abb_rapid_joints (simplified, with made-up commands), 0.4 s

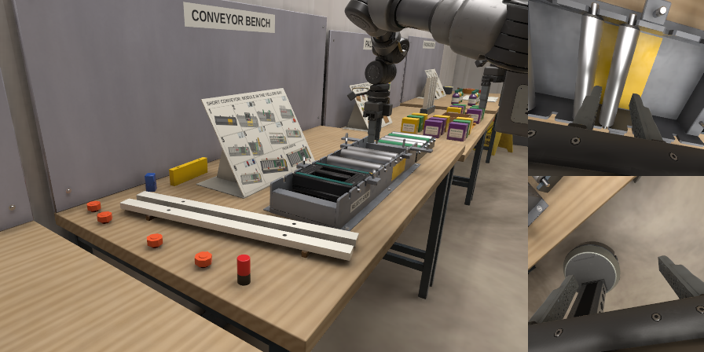R joints 131 50 -128 130 -70 16 -15, 411 -340 1048, 0 0 -100, 0 -100 0, 110. L joints 105 2 -121 82 -62 19 15, 559 56 945, 0 0 -100, 40 -92 0, 39. Torso joints 755. Base. Camera -265 966 1214, 81 -48 -33, -51 -86 1
T_ROB_R: MoveAbsJ [130.7,49.5,-127.6,130.3,-69.9,15.9,-14.9], v10, fine, tool0;
T_ROB_R: g_MoveTo 110.0;
T_ROB_L: MoveAbsJ [104.8,1.6,-120.9,82.4,-61.6,18.7,15.0], v10, fine, tool0;
T_ROB_L: g_MoveTo 38.9;
Set_torso [754.9];
Set_base [0.0,0.0,0.0];

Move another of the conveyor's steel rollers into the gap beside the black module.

T_ROB_R: MoveAbsJ [130.7,49.6,-127.6,130.4,-69.9,15.9,-14.8], v10, fine, tool0;
T_ROB_L: MoveAbsJ [99.4,0.8,-122.7,80.0,-59.3,14.7,13.8], v150, fine, tool0;
